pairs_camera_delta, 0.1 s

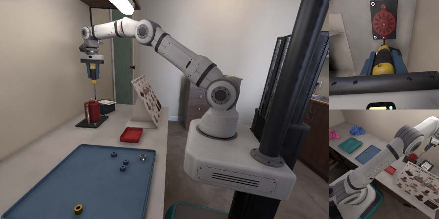R -410 -192 886, -6 95 30, -100 -4 -5, 33. Base. Camera 1164, 6 -95 -31

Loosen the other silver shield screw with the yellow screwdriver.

position x=+2 y=+0 z=-1 rotation rx=+0.3 ry=+1.5 rz=+0.9 grip=-9
